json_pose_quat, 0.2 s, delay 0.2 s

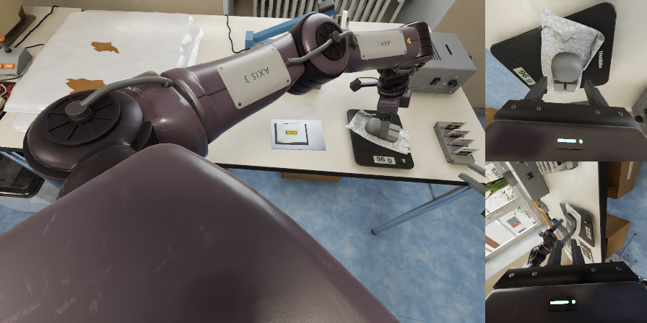R 656 -102 875, 36 85 -38, -51 -16 -85, 18. L 717 114 800, 15 -34 -93, 92 39 0, 74. Camera 100 49 1356, 31 38 -87, 77 -64 -1
{"right": {"position": [0.656, -0.102, 0.875], "rotation": [0.558, -0.762, 0.330, 0.007], "gripper": 0.018}, "left": {"position": [0.717, 0.114, 0.800], "rotation": [0.161, 0.542, 0.818, -0.104], "gripper": 0.074}}

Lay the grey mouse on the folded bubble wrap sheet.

{"right": {"position": [0.655, -0.101, 0.875], "rotation": [0.557, -0.762, 0.330, 0.006]}, "left": {"position": [0.689, 0.182, 0.844], "rotation": [0.160, 0.539, 0.821, -0.103]}}
